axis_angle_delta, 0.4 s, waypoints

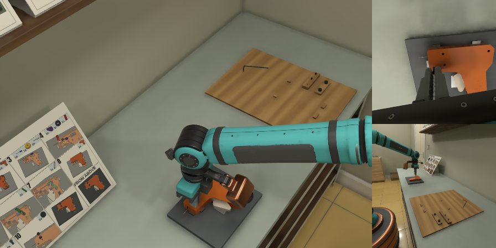R 492 385 68, -1 2 -100, 47 -88 -2, 5. Camera -66 717 1060, 60 -34 -73, -53 -85 -4

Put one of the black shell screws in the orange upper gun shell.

position: 0.0 0.0 -0.5; gripper: 0.0
